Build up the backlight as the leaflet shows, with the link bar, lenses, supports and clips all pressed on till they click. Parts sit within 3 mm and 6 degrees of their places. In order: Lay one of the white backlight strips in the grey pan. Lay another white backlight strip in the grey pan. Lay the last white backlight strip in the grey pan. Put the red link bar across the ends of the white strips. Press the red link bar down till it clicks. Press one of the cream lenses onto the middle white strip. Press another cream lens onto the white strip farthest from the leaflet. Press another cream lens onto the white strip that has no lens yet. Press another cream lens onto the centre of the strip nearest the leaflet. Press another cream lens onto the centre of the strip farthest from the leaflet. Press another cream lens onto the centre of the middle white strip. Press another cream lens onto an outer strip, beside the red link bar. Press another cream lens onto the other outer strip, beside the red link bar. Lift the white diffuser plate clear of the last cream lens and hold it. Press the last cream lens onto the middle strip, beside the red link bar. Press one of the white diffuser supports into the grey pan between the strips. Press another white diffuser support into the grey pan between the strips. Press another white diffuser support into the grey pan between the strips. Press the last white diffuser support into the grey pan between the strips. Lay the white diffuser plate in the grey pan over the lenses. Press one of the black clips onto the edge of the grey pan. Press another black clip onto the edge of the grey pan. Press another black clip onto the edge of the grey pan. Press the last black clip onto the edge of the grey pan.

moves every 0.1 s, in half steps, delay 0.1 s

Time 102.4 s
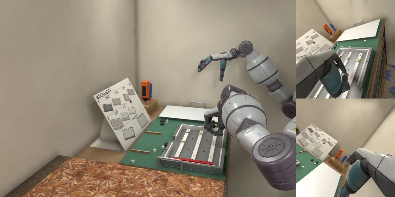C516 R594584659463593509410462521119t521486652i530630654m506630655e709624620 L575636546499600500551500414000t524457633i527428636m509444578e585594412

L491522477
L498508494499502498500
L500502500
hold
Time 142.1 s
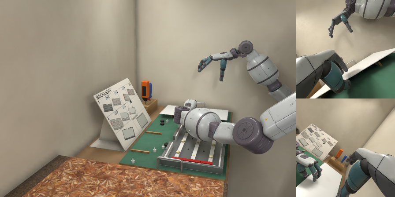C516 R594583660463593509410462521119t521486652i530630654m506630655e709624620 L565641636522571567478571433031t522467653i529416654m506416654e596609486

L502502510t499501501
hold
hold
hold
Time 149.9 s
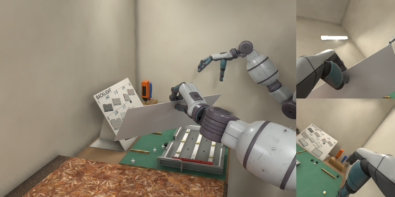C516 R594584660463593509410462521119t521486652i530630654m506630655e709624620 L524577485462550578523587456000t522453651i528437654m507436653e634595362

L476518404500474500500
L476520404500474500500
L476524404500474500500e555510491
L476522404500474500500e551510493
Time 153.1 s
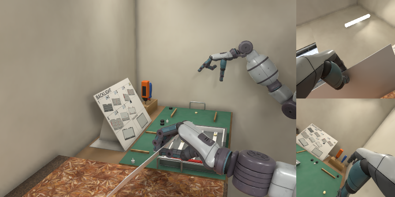C516 R594584660463593509410462521085t521486652i522629653m508554593e709624620 L508590424427550547543586473000t522453651i528437654m507436653e663599356

R485538506497500492500t500510501i500485501
R483542507498500490500t500510500i500488500
R477550506499498488500t500510500i500489500e490500502
R474556508498498487500t500510500i500490496e486500500
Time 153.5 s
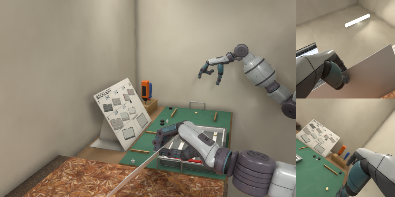C516 R590593661470595507407469520064t522498653i522610654m508554593e709624620 L508590424427550547543586473000t522453651i528437654m507436653e663599356

R471560508497498485500t500511500i501490490
R474558508498498487500t500510499i502490485
R476564507498498487500t500510493i502491485
R476562507498498487500t502511486i502491491 Lt501478491i500522488
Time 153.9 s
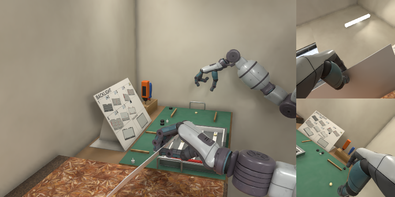C516 R585606662480598505404479519043t522511653i524595641m508554593e706623621 L508590424427551547543586473000t522453651i528437654m507436653e663599356

R473560510498500487500t502511482i501491496
R471562508498500487500t501509486i501490499
R473564507496498488500t500508493i501493500e477500499 Lt501477491i499520489
R477562509496498488500t500509498i500495500e478502496
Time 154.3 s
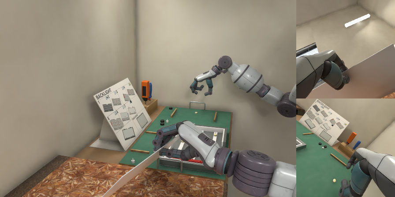C516 R580619664490599502402490519023t524525634i526583635m508554593e702622622 L508590424427551547543586473000t522453651i530438653m507436653e663599356

R483562507498498490500t500508500i500496500
R485558506500500493500t500506500
R488554504501500494500t500507500i500498500
R491550501499500496500t500498499i500498499
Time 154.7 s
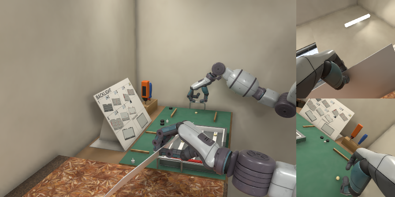C516 R576632666498600500402498518012t524534633i526579635m508554593e698623622 L508590424427551547543586473000t522453651i529437653m507436653e663599356

R496544501500500497500t500498500i500499500
R498538501t500501500
R500524500
Rt500504500 L502498499501500502500
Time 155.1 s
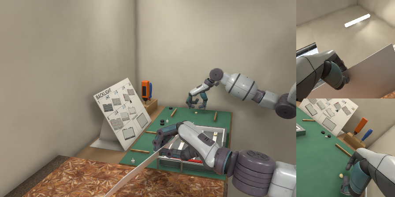C516 R575642666500600500402500518010t524535633i526578635m508554593e698624620 L508590424427551547543586473000t522453651i529437653m507436653e663599356

Rt500501499i500498499
R500500500t500501500i500501500 L500500500
R500502500i500499500
R499514496t500501500i500501500
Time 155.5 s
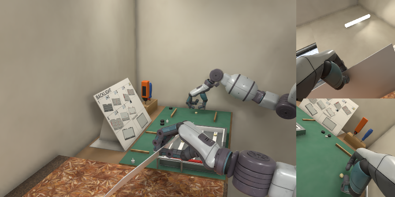C516 R575642666499600501402499518008t524537633i526578635m508554593e698624620 L508590424427550547542587473000t522453651i529437653m507436653e663599357

R500526493
R501530494499500498500
R502524499
R500516500
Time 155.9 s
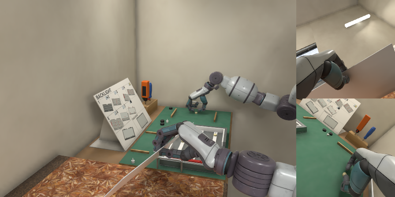C516 R575647665500600500402500518008t524538633i526578635m508554593e699625618 L508590424427550547542587473000t522453651i529437653m507436653e663599357

R500510500
hold
hold
hold
Rt500503500i500497500
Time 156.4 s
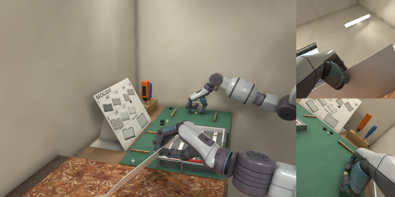C516 R575649665500600500402500518008t524538633i526578635m508554593e699625618 L508590424427550547542587473000t522453651i529437653m507436653e663599357

Rt500505500i500496500
Ri500496500
Rt500503500i500496500
Rt500502500i500496500
Rt500503500i500496500
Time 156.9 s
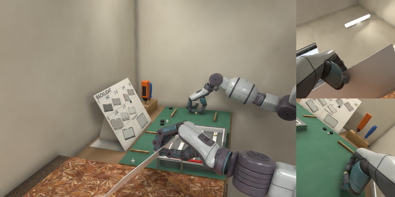C516 R575649665500600500402500518001t524543633i527574635m508554593e699625618 L508590424427550547542587473000t522453651i529437653m507436653e663599357

Rt500499500i500499500
Rt501501499i501498499m500500499
Rt501503497i501496497m500499496
Rt501505497i501496497
R501498502i501495498m500500496
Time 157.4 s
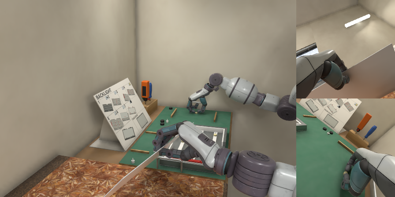C516 R575649665500600500402500518000t524542633i527572635m508554590e699625618 L508590424427550547542587473000t522453651i529437653m507436653e663599357

R500492500m500500496
R500476500t500506498m500500496
R500454500m500500496e490494507
R498442490500496500500
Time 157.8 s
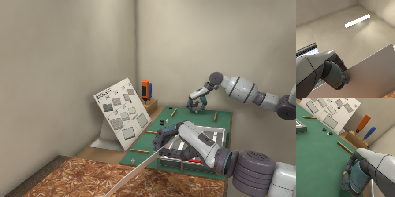C516 R575645665500600500402500518000t524543633i528572636m509554585e699625618 L508590424427550547542587473000t522453651i529437653m507436653e663599357

R493440466500492500500m500500496
R488450438500488500500
R484470411500484500500i501494497m500501497
R482488398499480498500
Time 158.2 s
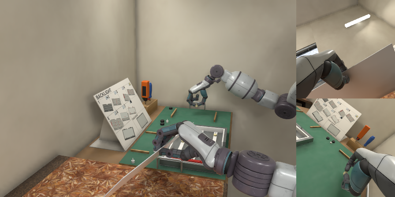C516 R573633655499600501401499511000t524543633i527572636m509554581e697624620 L508590424427550547542587473000t522453651i529437653m507436653e663599357

R482496395497480500500
R481496396498480501500m500501498e484516474
R479500397498478501500e480516472 Lt502478491i499521489
R479502397499476498500e477512475
